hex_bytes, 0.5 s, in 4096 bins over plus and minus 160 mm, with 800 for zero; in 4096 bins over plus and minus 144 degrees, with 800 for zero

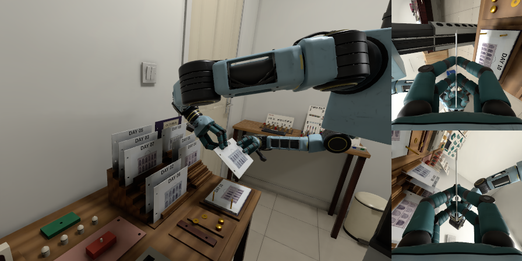R 206 270 712, -63 -10 -77, 50 -81 -30, 0, tips 18 -6 130, 19 6 130, -19 5 130, -19 -6 130. L 115 241 640, 71 57 -42, -49 82 29, 0, tips 18 5 130, 19 -6 130, -19 -6 130, -19 5 130. Base. Camera 454, 2 28 96, 100 -8 0

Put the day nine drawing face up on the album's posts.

80A7F37F6800800800FFF8007EF81C80080C80F80080880C8007F480F7FE7FD7167F47FE802FFF7FF9898F68005BE9F48005CB9DF800A1A9C3800800800
